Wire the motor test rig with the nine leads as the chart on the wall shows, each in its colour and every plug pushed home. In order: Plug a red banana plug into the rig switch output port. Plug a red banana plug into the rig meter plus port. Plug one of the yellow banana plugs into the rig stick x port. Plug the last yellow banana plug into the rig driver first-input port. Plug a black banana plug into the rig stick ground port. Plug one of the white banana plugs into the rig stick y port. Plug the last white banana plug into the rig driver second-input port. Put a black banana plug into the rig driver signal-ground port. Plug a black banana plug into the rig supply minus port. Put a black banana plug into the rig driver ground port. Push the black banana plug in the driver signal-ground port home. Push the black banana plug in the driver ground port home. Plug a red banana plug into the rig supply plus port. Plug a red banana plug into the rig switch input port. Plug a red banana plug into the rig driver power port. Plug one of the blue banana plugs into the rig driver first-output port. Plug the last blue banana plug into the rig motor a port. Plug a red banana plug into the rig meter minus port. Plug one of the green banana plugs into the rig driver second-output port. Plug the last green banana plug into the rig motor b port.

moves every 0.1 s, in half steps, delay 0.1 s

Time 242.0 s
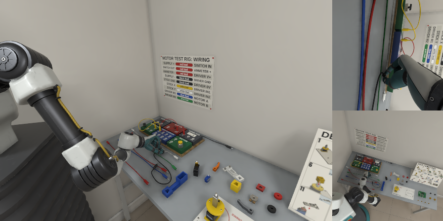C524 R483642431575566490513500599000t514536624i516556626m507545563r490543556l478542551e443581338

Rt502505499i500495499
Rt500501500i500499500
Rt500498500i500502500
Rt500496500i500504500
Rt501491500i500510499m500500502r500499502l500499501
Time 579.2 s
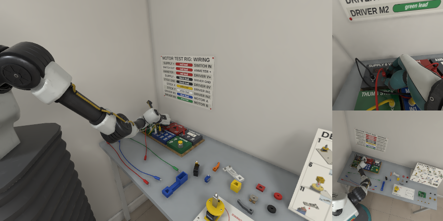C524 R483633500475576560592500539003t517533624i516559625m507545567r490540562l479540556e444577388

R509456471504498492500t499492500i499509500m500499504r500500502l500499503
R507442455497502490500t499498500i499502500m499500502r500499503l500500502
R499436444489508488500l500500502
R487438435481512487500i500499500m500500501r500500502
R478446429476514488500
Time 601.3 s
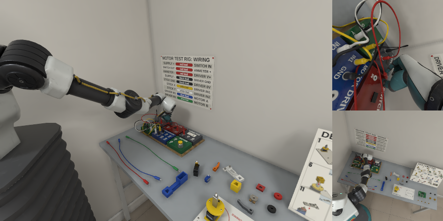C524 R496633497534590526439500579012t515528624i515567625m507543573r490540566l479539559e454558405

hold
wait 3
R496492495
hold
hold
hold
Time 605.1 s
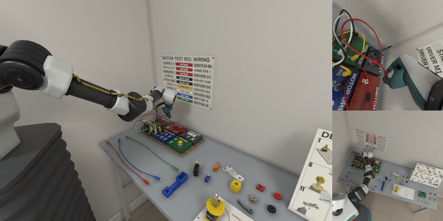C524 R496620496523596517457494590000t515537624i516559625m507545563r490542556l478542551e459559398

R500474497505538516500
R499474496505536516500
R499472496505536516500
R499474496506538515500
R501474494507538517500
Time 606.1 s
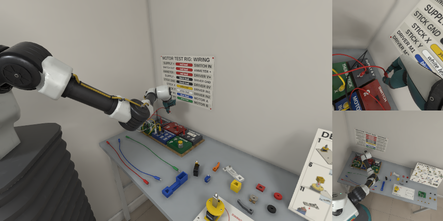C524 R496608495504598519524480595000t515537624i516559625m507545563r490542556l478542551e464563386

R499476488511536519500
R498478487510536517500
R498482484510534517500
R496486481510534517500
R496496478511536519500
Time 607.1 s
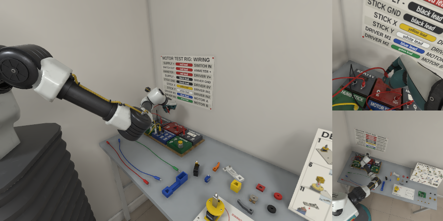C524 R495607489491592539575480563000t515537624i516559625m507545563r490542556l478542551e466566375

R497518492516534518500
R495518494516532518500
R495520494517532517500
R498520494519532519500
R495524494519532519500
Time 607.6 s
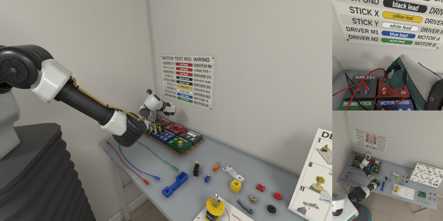C524 R494612488491583556593487534000t515537624i516559625m507545563r490542556l478542551e460572373

R495526494517532517500
R494538492516530518500
R494544492513528518500
R494546492507518512500
R492538493502510506500
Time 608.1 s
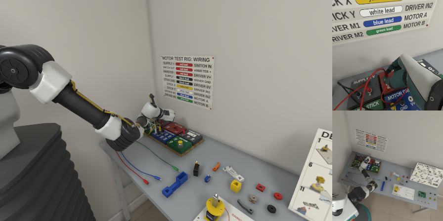C524 R494622487494574567599499510000t515537624i516559625m507545563r490542556l478542551e453577375

R496522495500502503500
hold
hold
hold
hold
Rt500508498i502491497r500501500
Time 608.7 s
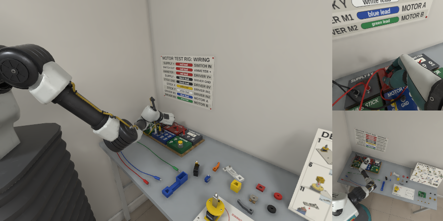C524 R493625487494574567600500509000t515537624i516559625m507545563r490542556l478542551e451578375

hold
hold
hold
hold
R498498501
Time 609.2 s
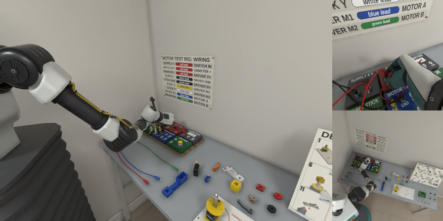C524 R493625487494574567600500510000t514536625i517558625m507545563r490543556l478542551e451578375

hold
R498498501
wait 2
Rt502509497
R499500498501500502500
R499506498505500506500
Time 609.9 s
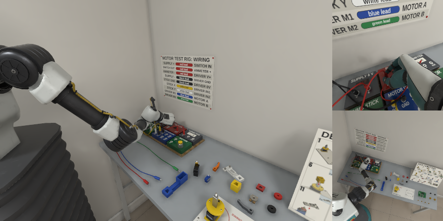C524 R494625487494574567600500510000t514536625i517558625m507545563r490543556l478542551e451578375

R499512498506500508500
R499510498
R499506498
R497504500503500500500
R497506500
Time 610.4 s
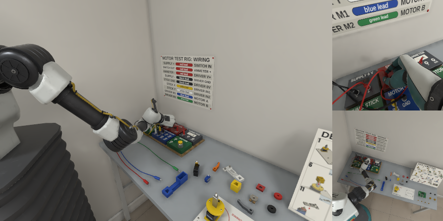C524 R494628487491572569599503510000t515537624i517558625m507545563r490543556l478542551e451578375

R497506500
R497502500
hold
hold
R499498498
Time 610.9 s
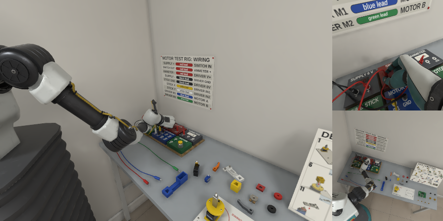C524 R494629487491571569599504510000t515537624i517558625m507545563r490543556l478542551e450578376

hold
Rt501506498i500495498l500500501
Rt501504499i500497499m500500502r500500502l500499502
R499498498t500507498i500494498m500499503r500499503l501499503
R499500498t501512496i501489496r500499501l501499501
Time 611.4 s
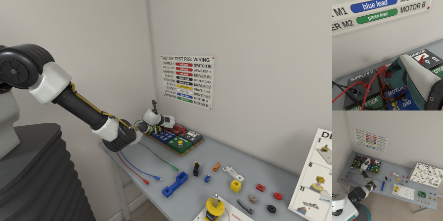C524 R494630487491571569599504510000t515537624i516559625m507545563r490543557l478542551e450578376

R499504498t501513496i502487496m499500500r500500499
R499506498m500501498l500501498
R498508497t502515495i503485495r500501498
R498510497t502518493i503483493
R499512498t502521491i503480491m500500499
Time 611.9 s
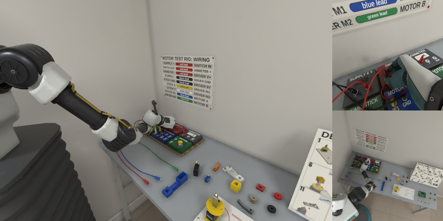C524 R494630487491571570599503510000t516538624i517558625m507545564r490542557l478542551e450578376

R499514498t502523490i503478490
R499512498t502526489i502475488
R499514498t502526488i503474487
R498516497
hold
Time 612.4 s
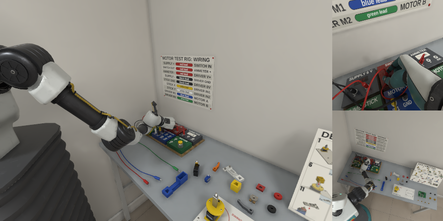C524 R494632487491571570599503510000t516538624i516557625m507545563r490543556l478542551e449579377

hold
R496508495t502528487i505473487
R495504494i505472486
Rt502529486
hold
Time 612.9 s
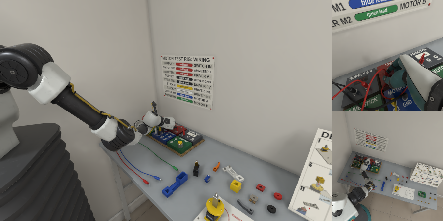C524 R494632487491571570599503510000t516539624i517557625m507545563r490543556l478542551e449579377

R496510495
R496514495
R498518494
R498520494
R498520494
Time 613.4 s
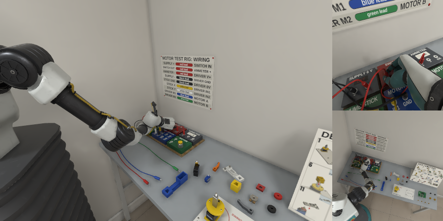C524 R493632487491571570599503510000t516539624i517557625m507545563r490543556l478542551e448579377

hold
hold
R498512494
hold
hold
R498502497t502525489i504475488m500500501
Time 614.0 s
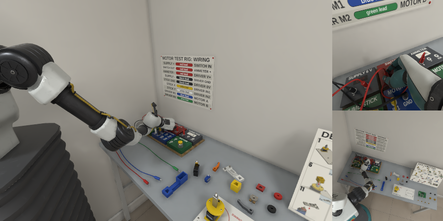C524 R493633487491571570599503510000t517539624i517558625m507545563r490543556l478542551e448579378

R497494500t500510496i501489495m500498503r499500503l501499503
Rt499492500i499506499m500499506r500497505l501498507
R499492496t499485501i499512501m499499510r500498505l500498505
R500476483502500496500t500484501i499513501
R500456470505498489500t500490501i499508501r500500502l500500502
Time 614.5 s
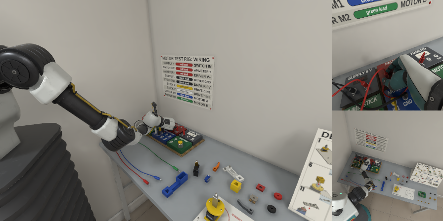C524 R494633487491571569599504510010t515529624i516566625m506543571r490540561l479540557e448579377

R497442452497496480500t500497500i500502500m500501502r500500502
R492438442488494474500r500500502
R484440435479494471500t500501500i500499500r500500502l500500501
R479448431476494471500r500500502
R474456427473494470500r500500502
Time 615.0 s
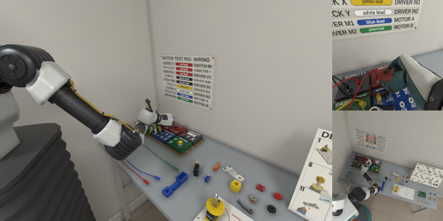C524 R492620474502578563598486514018t515524624i515570626m506544574r490540564l478540559e457576363

R473462426473494473500l501499501
R472468424471494474500
R472474421471494474500
R472480419468494474500
R471484417467494475500
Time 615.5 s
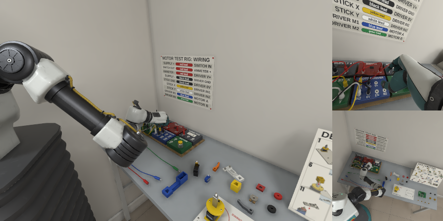C524 R487613454518588544592469524018t515524625i515570626m506544574r490540566l479539560e464571349

R470488415466492478500
R470494415466492480500
R470496413464492482500
R470498413463492483500
R468498409461492484500
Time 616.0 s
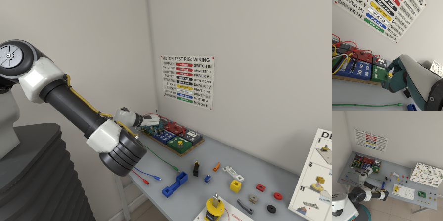C524 R480611433532593520584462539018t515524625i515570626m506544574r490540566l479539560e465567337

R468502409462492488500
R469506411463490490500
R471512410461490491500
R471520410461490494500
R470528413460492497500
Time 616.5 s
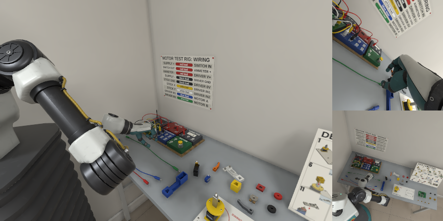C524 R474613409540591494577470557018t515524625i515570626m506544574r490540566l479539560e460566323

R471536417461490501500
R474542420462490503500
R476550423464492504500
R478554429466494505500
R482554449475496506500
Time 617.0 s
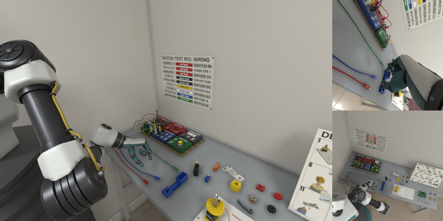C524 R468623388541586469572491569018t515524625i515570626m506544574r490540566l479539560e448567310

R488548469486498505500
R495530489495500504500
R498512497
hold
hold
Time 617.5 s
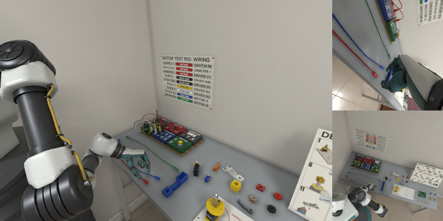C524 R466631381538584462571499570018t515524625i515570626m506544574r490540566l479539560e441568307

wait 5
R496498505
hold
hold
hold
R497518502487500489500t500505500i500494500
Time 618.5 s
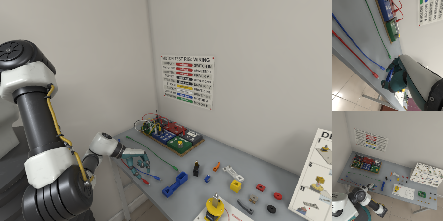C524 R466631382538584462571499570018t515524625i515570626m506544574r490540566l479539560e441569307

R495538504476500478500
R492548506469498471500t500505500i500494500
R492542506471498471500t500505500i500494500
R495534504481498481500t500504500i500494500
R497526502t500505500i501494500
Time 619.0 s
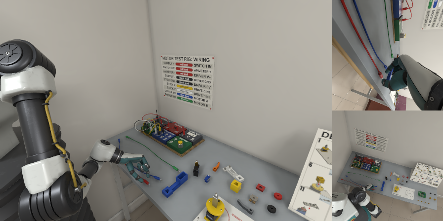C524 R466639382551569449571500571008t515530625i516563626m506544574r490540566l479539560e428579314

R500518500t500505500i501494500
R498512501t500505500i501494500
Rt500502499i500497499
Rt501507497i501494497m500500498r500500499l500501498
R500504500t501508497i501492496m500500497r500500497l500500497
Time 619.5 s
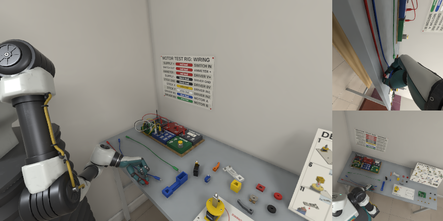C524 R466642382554565447570499571002t515534625i516557626m506544575r490540566l479539560e426581317

R500500500i502491497m500500497
Rm500500497r500500497l501500497
Rm500500497r500500497
Rm500500497l501501498
Rm500500497r500500497l500500498
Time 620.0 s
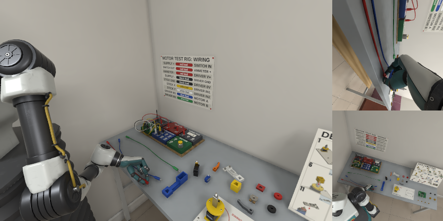C524 R466642382554565447570500571000t515535624i516557626m506544570r490540562l479539556e426581317

hold
R497486500500500500500t502508498i502490497m500500497r500501497l500501498
R497460500502500496500m500500497
R498426504509502488500t501507498i501492497m500500497
R501400512519502481500t501505499i500495499m500500499r499501499l500501499
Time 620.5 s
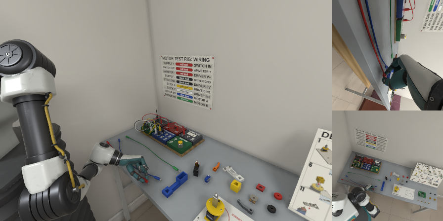C524 R466638382555565447570498571001t515535624i517556626m506544565r491541558l479541553e426580316

R507388522527502475500m500500501r499501501l500500501
R511388532530502473500i500495498m500500502
R514392539533502474500t501506498i501493497
R512392543533500474500t500507498
R508392541533500474500t500508498i501492498m500500499r500500499
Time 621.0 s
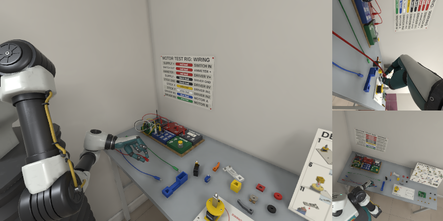C524 R469610390568563463567465565001t516534624i516556625m506544567r490542559l479541553e432578314

R500392534533500474500t500509497i501492497m500500498l500500499
R494390529534500475500t501510497i501491497m500500497r500501498l500501498
R489390523534500475500r500501498
R487392522534500475500r500501498
R484394519535500477500
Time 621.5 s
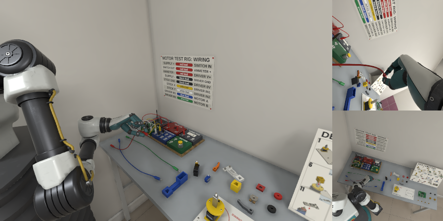C524 R469586397580557479558438552000t515535624i516556626m506545564r490543557l478542552e435578317

R483394520535500477500
R484394519535498477500
R484394519535498477500
R486396518535498477500t501508498i501492498
R486398515535498477500t501507498i501493498
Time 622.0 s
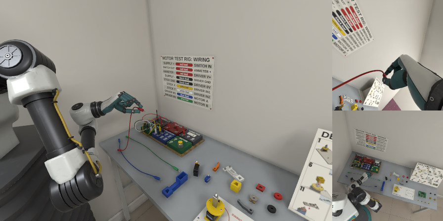C524 R466560402589545495544416531000t515535624i516556626m506544564r490543556l478542551e438581324

R489398513534498475500t501508498i501492497
R490400510532498476500t501505499i501495498m500500501r500500501l501499501
R492402506533496478500m500500503r500499502l501499502
R492444503527492490500r500499503
R492516503518486507500i500496499m500500503l500499502
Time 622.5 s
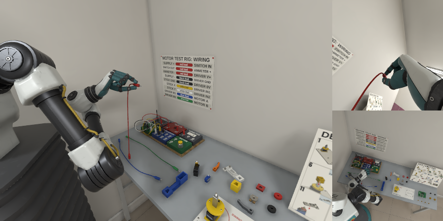C524 R465536404596527508526404505001t515534625i516556625m506544565r490542558l479541553e448580337

R490574507507478522500
R484588512504474529500
R478578521504470529500
R474568532506470528500
R478552531504476522500
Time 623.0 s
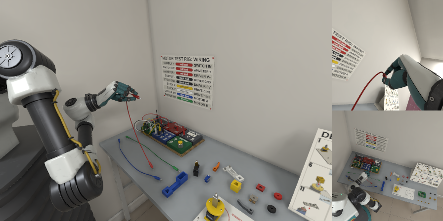C524 R462552408586543528543410506001t515534625i516556626m506544568r490542559l478540554e437581324

R487528519502486513500t501507498i501494498
Ri501493498m500500499l501501500
Rt502505498i501495498
hold
Rt501505499m500499501
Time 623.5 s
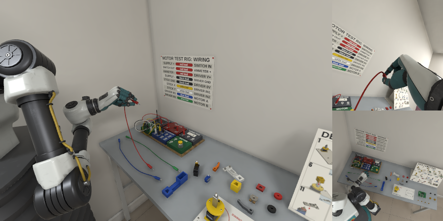C524 R460558411579549536550414508001t515534624i516556626m506544567r490542560l479541554e431581320

R492504509502496503500r500500501
R481524524504484512500
R471542539505474521500
R466554545507470527500
R467556549509470528500t501507498l500499501
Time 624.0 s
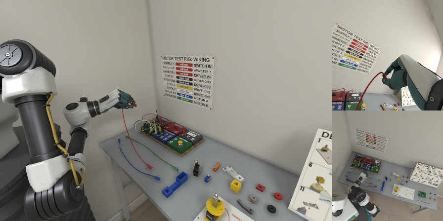C524 R455565417567556548558420513001t515534625i516556625m506543568r490542560l479541554e426581317

R473562557509472528500i501495499l500499500
R486564565509476528500t501508497i501494498m500501499r500500499l500500499
R510566575510482530500t501508498i501492498m500501498r500500498
R535566578508488531500t501509497i501491497m500500497r500501497l500501498
R560558578506494528500m500500497
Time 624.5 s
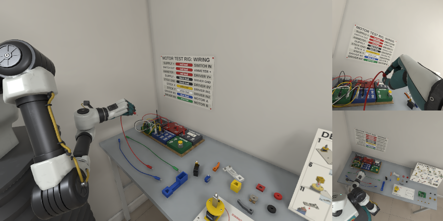C524 R453580432544565562572433518000t516535624i516556626m506544567r490542559l478540554e429582320

R575550572505498526500r500501498l500501498
R584544567503500528500m500501498
R586544566501502529500
R586542566500502530500
R584546567499502533500
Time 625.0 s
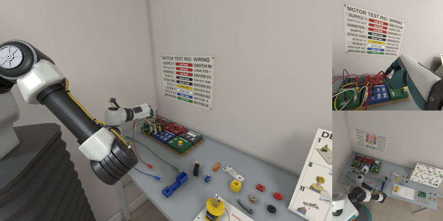C524 R474595451525572565587454518001t515535624i516556626m507545563r490543557l478542551e463570339

R581550562499500536500
R571558552497498537500
R556566539497496540500
R539572526497494540500
R523578518498494538500
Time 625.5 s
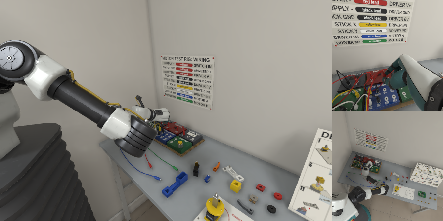C524 R489609462502576565596481519001t515535624i516556626m507545563r490543557l478542551e473562348

R513574511499496533500
R504566502498498521500
R500546500498498511500
R496524498t501508498i501493498r499500499
Rt501505499i501495499m500500501r499500500
